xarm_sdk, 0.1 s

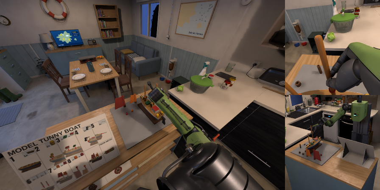R 524 -443 226, 64 -4 -77, -15 -99 -6, 0, tips 15 39 124, 16 59 125, 6 44 63, -10 43 55. Base. Head -34 40. Camera 120 -48 703, 63 -43 -64, -56 -83 0
arm.set_servo_cartesian([524.4, -442.5, 225.6, -175.2, -39.5, -11.4])
arm.set_gripper_position(0)
arm.move_thumb(15.1, 38.8, 124.0)
arm.move_index(16.1, 59.0, 125.2)
arm.move_middle(6.5, 44.4, 62.8)
arm.move_ring(-10.0, 42.6, 55.5)
base.move(0.0, 0.0, 0.0)
head.move(-34.2, 40.1)

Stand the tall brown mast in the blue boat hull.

arm.set_servo_cartesian([532.5, -432.1, 229.4, -175.2, -39.5, -8.4])
arm.move_thumb(17.1, 54.2, 118.3)
arm.move_index(18.9, 44.0, 119.2)
arm.move_middle(6.4, 44.5, 62.8)
arm.move_ring(-9.9, 42.6, 55.4)
